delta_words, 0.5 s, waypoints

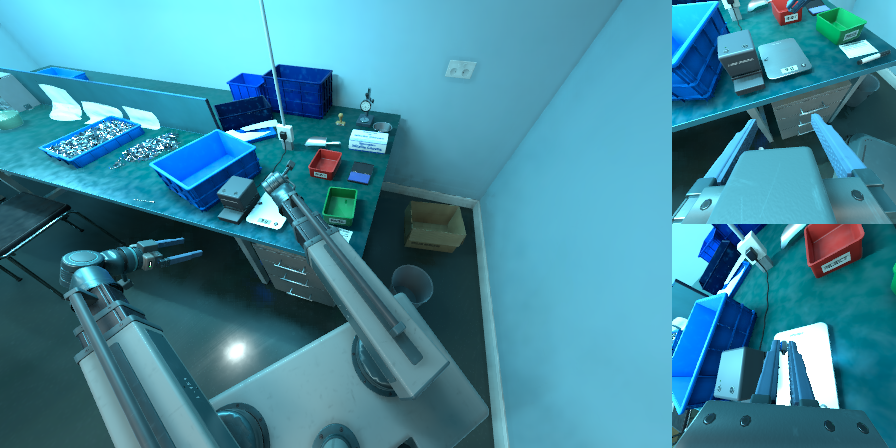R -230 606 688, -21 63 75, 74 60 -30, 11. L -472 609 388, 40 64 65, 85 0 -52, 80. Camera 764, 0 78 62, 100 0 0

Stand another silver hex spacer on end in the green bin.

R right 56 down 14 away 20 tipnear 9 cw 26 tipleft 21 close 3 L right 0 tipaway 0
